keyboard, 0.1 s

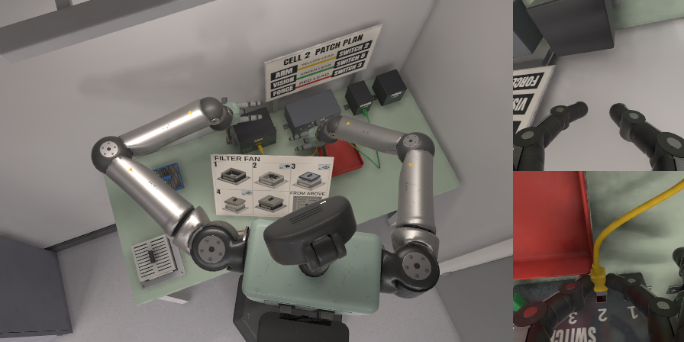R 178 1564 687, -12 94 33, -95 -2 -31, 8, tips 0 -13 145, 23 78 145, 0 13 146, -23 87 141. L -131 1316 680, 5 85 53, -100 7 -1, 21, tips 0 20 145, 23 -103 129, 0 -18 147, -23 -102 129. Base. Camera 1620, -3 94 33, 100 3 0

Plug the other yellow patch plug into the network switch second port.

R> a1 f2 w5 q1 x8 L> x1
